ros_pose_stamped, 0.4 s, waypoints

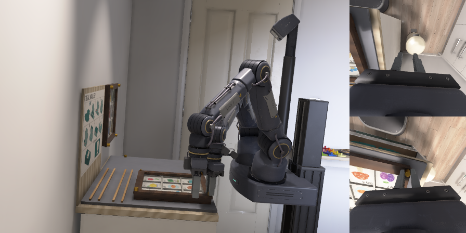R 321 309 901, -1 1 -100, -33 94 1, 15. L 399 506 959, 0 0 -100, -1 100 0, 28. Base. Camera 521 1636 1332, -3 -99 -11, -100 2 8
right_pose: {position: {x: 0.3211, y: 0.3086, z: 0.9013}, orientation: {x: 0.168, y: -0.986, z: -0.004, w: 0.003}}
right_gripper: {position: 0.0149}
left_pose: {position: {x: 0.3991, y: 0.5057, z: 0.9588}, orientation: {x: -0.005, y: 1.000, z: -0.001, w: 0.001}}
left_gripper: {position: 0.0277}
base: {forward: 0.0000, left: 0.0000, turn_left: 0.000}

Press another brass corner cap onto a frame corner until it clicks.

right_pose: {position: {x: 0.3217, y: 0.3088, z: 0.9004}, orientation: {x: 0.167, y: -0.986, z: -0.002, w: 0.005}}
right_gripper: {position: 0.0000}
left_pose: {position: {x: 0.3997, y: 0.5065, z: 0.9583}, orientation: {x: -0.005, y: 1.000, z: -0.001, w: 0.000}}
